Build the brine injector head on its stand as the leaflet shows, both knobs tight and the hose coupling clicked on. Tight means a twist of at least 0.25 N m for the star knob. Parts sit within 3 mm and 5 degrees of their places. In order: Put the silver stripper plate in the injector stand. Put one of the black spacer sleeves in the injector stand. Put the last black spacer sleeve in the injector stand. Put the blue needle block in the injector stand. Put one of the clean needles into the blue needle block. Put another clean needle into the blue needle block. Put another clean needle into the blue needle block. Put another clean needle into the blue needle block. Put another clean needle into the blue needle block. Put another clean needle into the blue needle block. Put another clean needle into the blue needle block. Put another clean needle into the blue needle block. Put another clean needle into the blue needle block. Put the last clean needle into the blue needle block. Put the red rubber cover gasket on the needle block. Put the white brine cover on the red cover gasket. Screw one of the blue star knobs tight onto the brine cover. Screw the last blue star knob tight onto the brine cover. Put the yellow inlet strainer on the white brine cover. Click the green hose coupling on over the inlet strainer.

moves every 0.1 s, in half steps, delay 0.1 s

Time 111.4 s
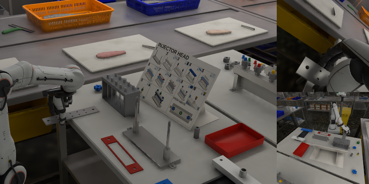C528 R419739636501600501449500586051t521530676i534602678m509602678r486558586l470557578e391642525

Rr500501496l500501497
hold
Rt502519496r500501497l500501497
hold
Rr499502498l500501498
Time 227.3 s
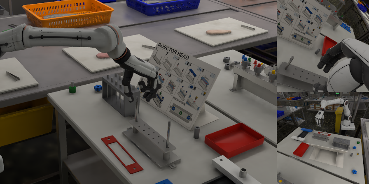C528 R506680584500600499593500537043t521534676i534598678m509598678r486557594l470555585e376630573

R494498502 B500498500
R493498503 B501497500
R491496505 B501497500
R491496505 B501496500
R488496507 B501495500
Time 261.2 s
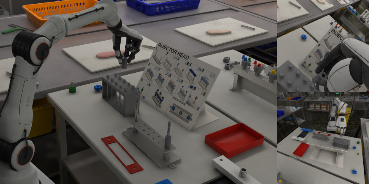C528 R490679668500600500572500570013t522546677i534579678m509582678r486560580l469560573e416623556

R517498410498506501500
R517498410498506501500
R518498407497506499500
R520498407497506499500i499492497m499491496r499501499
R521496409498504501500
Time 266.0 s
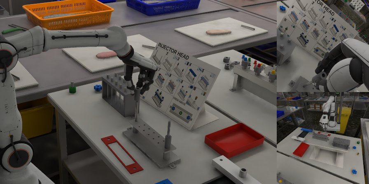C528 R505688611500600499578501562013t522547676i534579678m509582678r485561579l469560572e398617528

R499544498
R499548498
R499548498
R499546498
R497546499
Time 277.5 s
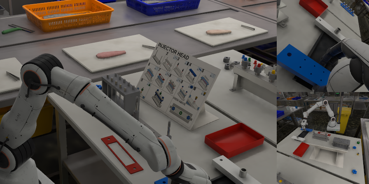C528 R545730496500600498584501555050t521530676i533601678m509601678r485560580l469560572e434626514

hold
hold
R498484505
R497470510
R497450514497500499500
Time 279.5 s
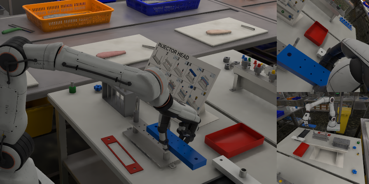C528 R537693531500600497584502555050t521530676i533601678m509601678r485560580l469560572e411618527

R483468558
R483470558
R483474558
R482478560
R483484562
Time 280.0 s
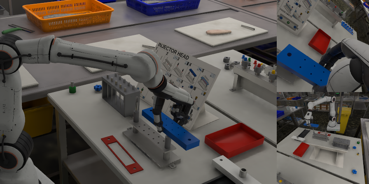C528 R533686547500600497584502555050t521530676i533601678m509601678r485560580l469560572e405618529

R483490562
R483494562
R480498561
R481500563
R483498562
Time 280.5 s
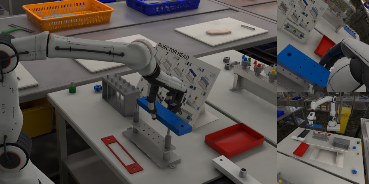C528 R528684564500600497584502555050t521530676i533601678m509601678r485560580l469560572e401617529

R483498562
R482502560
R480506561
R478508560
R481508546
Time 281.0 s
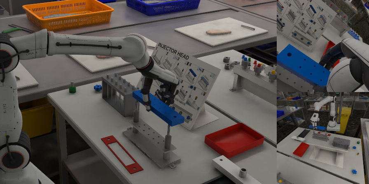C528 R523686581500600497584502555050t521530676i533601678m509601678r485560580l469560572e400617529

R488506526
R493502511
hold
hold
hold
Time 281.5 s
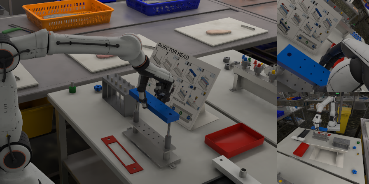C528 R520688588500600497584502555050t521530676i533601678m509601678r485560580l469560572e400617529

hold
hold
R499496498
R500496496
hold
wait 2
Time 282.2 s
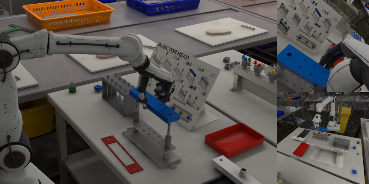C528 R521688588500600497584501555050t521530676i533601678m509601678r485560580l469560572e400617529

hold
R498498501
R496502500
R496504500
R497502499
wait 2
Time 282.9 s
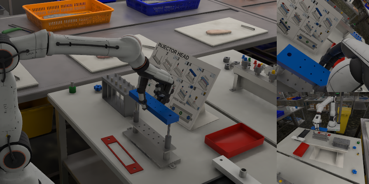C528 R520690588500600497584501555050t521530676i533601678m509601678r485560580l469560572e400617529

hold
R499498498
R499500498
R497502499
R498502501
R498502501
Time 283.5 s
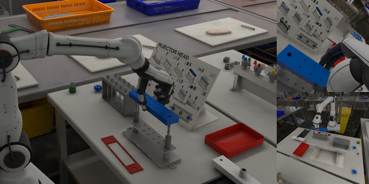C528 R520691588500600497584502555050t521530676i533601678m509601678r485560580l469560572e400617529

R497502499
R497502499
R499502498
R500502500
hold
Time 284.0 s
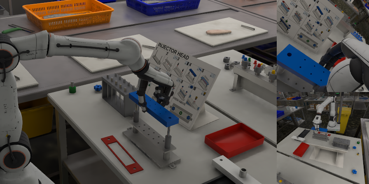C528 R520692588500600497584502555050t521530676i533601678m509601678r485560580l469560572e400617529

hold
hold
R497500499
R497506499
R500516500
R500522500
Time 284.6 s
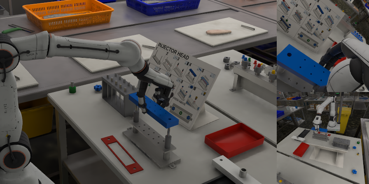C528 R520694588500600497584501555050t521530676i533601678m508601678r485560580l469560572e400617529

R499526498
R499526498
R497538499
R497548497
R497550497
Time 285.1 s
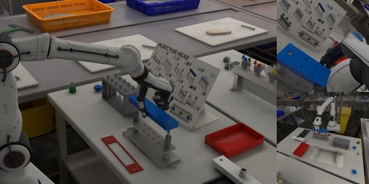C528 R520699588501600498584500555050t521529676i533600677m508600677r485560580l469560572e401617530

R496546500
R503518501t501521495i500491499m500494499r500501499
R503514501t500517496
Rt500518496i500492499m500497500
R501514502t500520495i499490498m500497500
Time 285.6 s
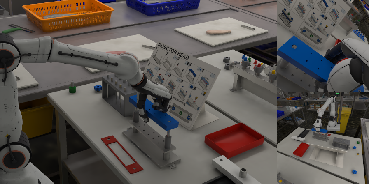C528 R520705588502600497584500555023t522543674i533589676m508585674r486560579l469560572e401617530

Rt500521495m500497500
hold
Rt500521494
R501512502
R502510499
hold
R500508500i499490497
R501506502
hold
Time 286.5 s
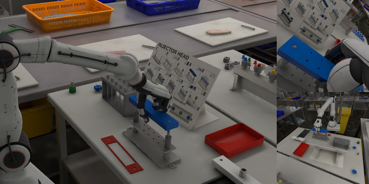C528 R520705588502600497584500555021t522543675i533588676m508582673r486561579l469560572e401617530

R503504501
hold
R500504500
hold
R499504498
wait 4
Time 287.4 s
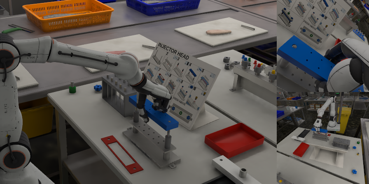C528 R520705587501600497584500555020t522544674i533589676m508582674r486561579l469560572e401617530

hold
R499504498
Rt499519495i498489497
R501504497
Rt499519495i498486497m500497499
hold
R502496499
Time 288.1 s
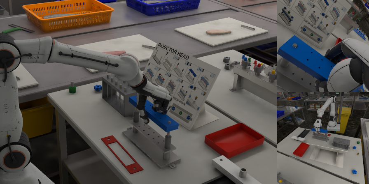C528 R519706587500600497584501554019t521546674i533590677m508581673r486561579l469560572e401617530

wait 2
R502498499t500510498i499492498m500499500
Rt501500500i500499500m500499500
Rt500499500i500501500m500501500
R501496497t500499500i500501500m500502500
Ri500501500
hold
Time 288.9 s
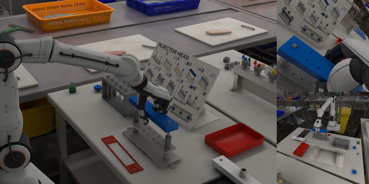C528 R520707587500600497584501555024t522541675i533592678m508582674r486561579l469560572e402617530

Rt499502499
hold
Rt499503499
hold
Rt498504499i499499499
hold
R500500500
R500504500
R500508500t499504499
R500510500
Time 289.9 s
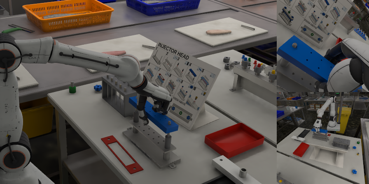C528 R520707587500600497584501555025t521542675i532592677m508583674r486561579l469560572e402617530

R502510499t499505498
R502508499i501500500
R500510500
R500510500
R500508500
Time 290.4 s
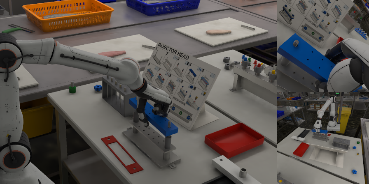C528 R520710587500600498584501555023t521543674i533592677m508583674r486561579l469560572e402617530

R500508500t499503500
hold
hold
hold
hold
hold
